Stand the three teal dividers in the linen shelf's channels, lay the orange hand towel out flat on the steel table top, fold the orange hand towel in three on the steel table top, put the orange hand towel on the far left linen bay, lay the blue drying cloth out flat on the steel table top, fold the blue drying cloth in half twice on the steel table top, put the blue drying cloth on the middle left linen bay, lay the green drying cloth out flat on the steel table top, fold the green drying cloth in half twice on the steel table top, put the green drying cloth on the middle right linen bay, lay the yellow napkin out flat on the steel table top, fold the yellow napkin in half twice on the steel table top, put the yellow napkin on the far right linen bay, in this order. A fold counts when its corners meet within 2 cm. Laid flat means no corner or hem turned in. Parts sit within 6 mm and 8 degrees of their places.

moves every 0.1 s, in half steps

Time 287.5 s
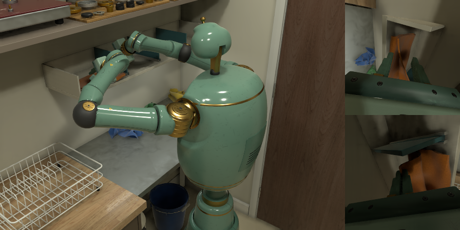C529 R424638646435556551544583466003e513634659 L412643598440556557460417539043e428634500

R484476510
R484478508
R487484507
R491490506
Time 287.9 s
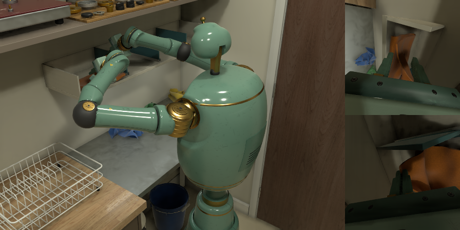C529 R420634648435556551544583466003e512632656 L412643598440556557460417539043e428633500

hold
R500498500
hold
hold
R504502499
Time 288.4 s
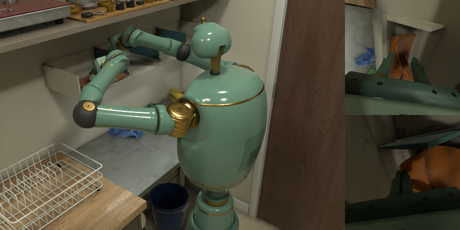C529 R420633648435556551544583466003e512632656 L412643598440556557460417539043e428634500

R506506499
R507512496
R511516493
R513520495
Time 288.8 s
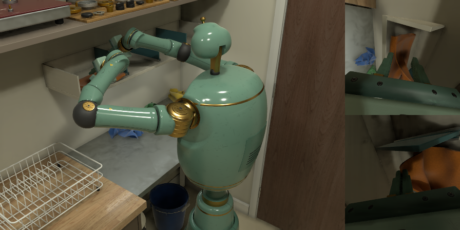C529 R421636648434556551544583466003e512634657 L412643598440556557460417539043e428634500

R513520495
R513520495
R515520492
R515520492
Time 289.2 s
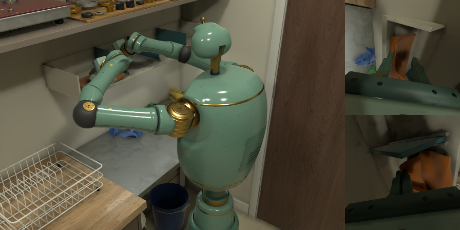C529 R424640646434556551544583466003e513636660 L412643598440556557460417539043e428634500

R515520492
R516522492
R516522492
R515520492
